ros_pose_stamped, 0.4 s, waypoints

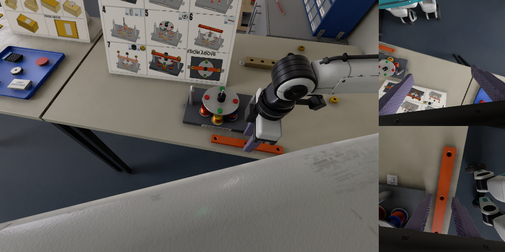R 310 -244 33, 0 0 -100, -91 41 0, 44. L 397 190 482, 0 0 -100, 0 100 0, 128. Base. Head -14 60. Camera 135 -16 511, 49 -12 -87, -24 -97 0
right_pose: {position: {x: 0.3102, y: -0.2439, z: 0.0327}, orientation: {x: -0.541, y: 0.841, z: -0.002, w: 0.000}}
right_gripper: {position: 0.0438}
left_pose: {position: {x: 0.3971, y: 0.1898, z: 0.4822}, orientation: {x: -0.001, y: 1.000, z: -0.001, w: 0.000}}
left_gripper: {position: 0.1280}
base: {forward: 0.0000, left: 0.0000, turn_left: 0.000}
head: {pan: -0.237, tilt: 1.047}

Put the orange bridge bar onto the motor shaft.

right_pose: {position: {x: 0.3096, y: -0.2439, z: 0.0151}, orientation: {x: -0.541, y: 0.841, z: -0.001, w: 0.001}}
left_pose: {position: {x: 0.3974, y: 0.1902, z: 0.4818}, orientation: {x: -0.001, y: 1.000, z: -0.001, w: 0.000}}
base: {forward: 0.0000, left: 0.0001, turn_left: 0.000}
